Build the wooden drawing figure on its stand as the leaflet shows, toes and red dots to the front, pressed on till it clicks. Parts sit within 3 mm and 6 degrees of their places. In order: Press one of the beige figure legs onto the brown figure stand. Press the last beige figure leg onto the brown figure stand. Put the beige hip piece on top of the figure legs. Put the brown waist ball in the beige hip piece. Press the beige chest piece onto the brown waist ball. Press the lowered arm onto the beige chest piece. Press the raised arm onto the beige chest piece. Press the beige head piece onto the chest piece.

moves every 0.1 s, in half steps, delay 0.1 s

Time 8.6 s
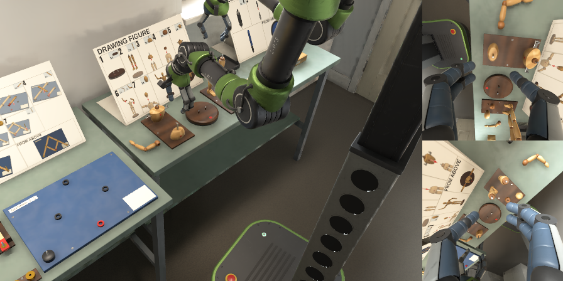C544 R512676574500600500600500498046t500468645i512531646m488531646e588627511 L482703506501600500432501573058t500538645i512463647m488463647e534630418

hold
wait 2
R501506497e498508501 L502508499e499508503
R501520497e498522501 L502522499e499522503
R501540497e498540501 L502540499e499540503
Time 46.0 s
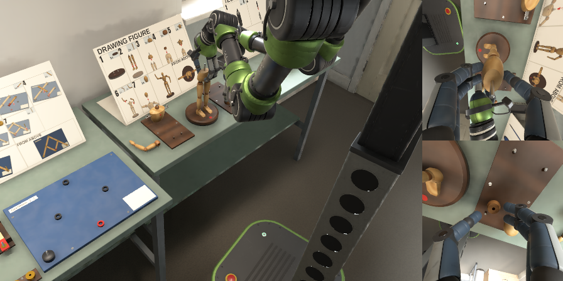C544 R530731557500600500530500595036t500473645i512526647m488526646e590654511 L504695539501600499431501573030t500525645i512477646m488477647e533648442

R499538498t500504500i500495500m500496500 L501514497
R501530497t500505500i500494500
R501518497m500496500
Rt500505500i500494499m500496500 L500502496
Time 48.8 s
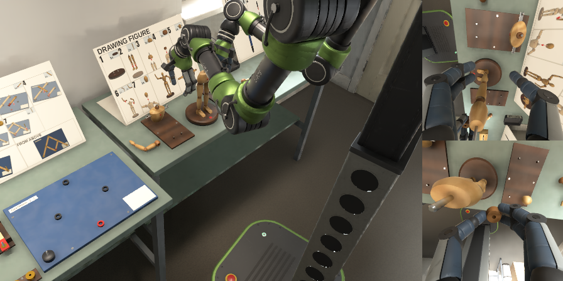C544 R518697540501600501557498582019t500482645i512517646m488518646e594656501 L481702526501600499432501573058t500538645i512463647m488463647e528651434

R431388484498532501500 L389584503
R432416499498528501500 L408582518
R441458508498522501500 L437580521503500501500
R461490507500514500500 L466564513
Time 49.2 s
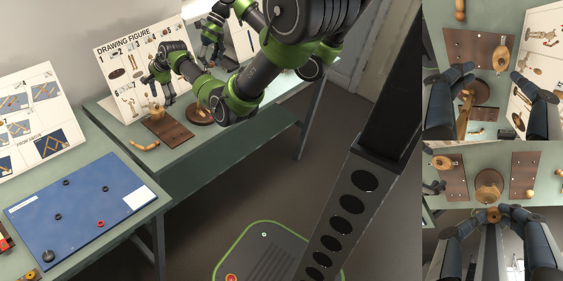C544 R507681538501600501570499572019t500482644i512517646m488518646e587654504 L464716526501600499432501573060t500539645i512462647m488462647e521647438

R479502504500508500500 L488538506
L498516501
hold
R501500497
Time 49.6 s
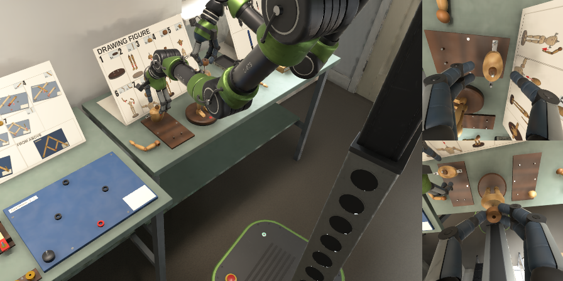C544 R503680539501600501573499568019t500482644i512517646m488518646e584653506 L461723527501600500432500573060t500539645i512462647m488462647e517644442

hold
hold
hold
R501502497502500499500
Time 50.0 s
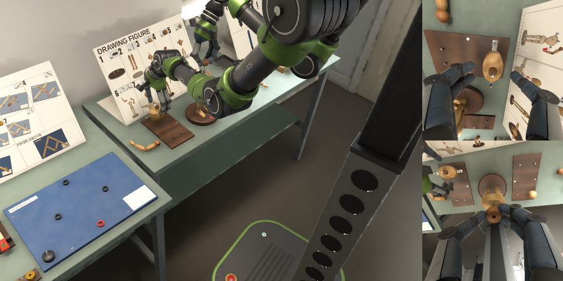C544 R503681539501600501573499568019t500482644i512517646m488518646e584653506 L461723527500600500432500573060t500539645i512462647m488462647e517644443

R503506496504500498500
R501510497
R501512497 L501498497
hold
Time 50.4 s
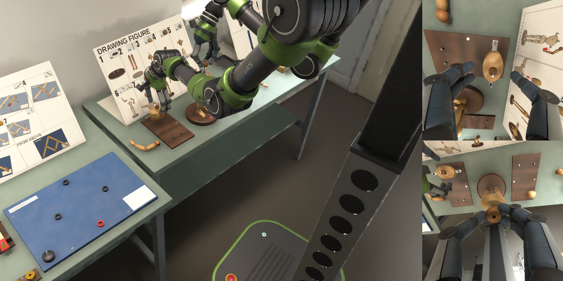C544 R503682539502600502573497568019t500482644i512517646m488518646e584653505 L461723527500600500432500573060t500539645i512462647m488462647e517644442

hold
hold
R501500497
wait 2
R502510499 L501512497
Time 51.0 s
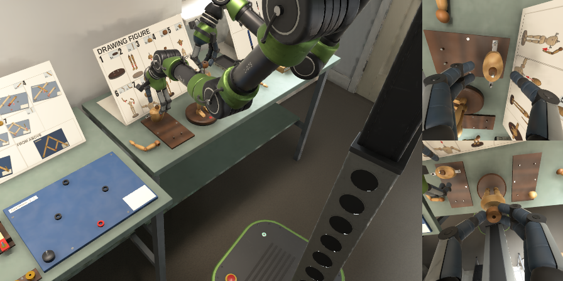C544 R503683539502600502573497568019t500482644i512517646m488518646e584653505 L461723527500600500432500573060t500539645i512462647m488462647e517644442

R502522499 L501526497498502501500
R502534499 L502536499
R501536497 L502538499t500496500i500504500m500504500
R501526497 L502528499t500495500i500505500m500505500
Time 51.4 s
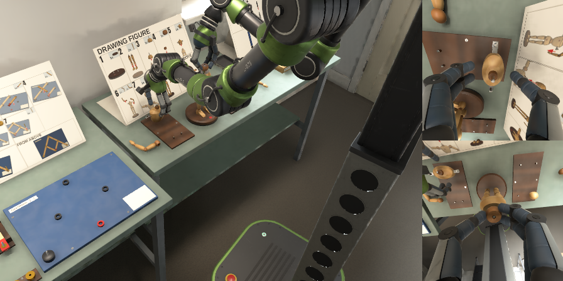C544 R503686539502600502573497568019t500482644i512517646m488518646e585654505 L461727527500600500433501574060t500539645i512462647m488462647e516644444

L501518497t500495500i500505500m500505500
R502504499503500501500 L501508497t500495500i500505500m500505500
L501504497t500495500i500505500m500505500
Lt500495500i500505500m500505500
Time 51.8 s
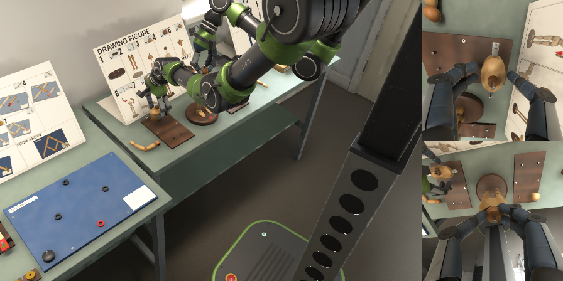C544 R503689539502600502573497568019t500482644i512517646m488518646e586654504 L461730527500600499433501574050t500534645i512467647m488467647e515642445

R502500499500500500500 Lt500495500i500505500m500506500
Lt500495500i500506500m500506500
Lt500495500i500506500m500506500
Lt500499500i500506500m500506500
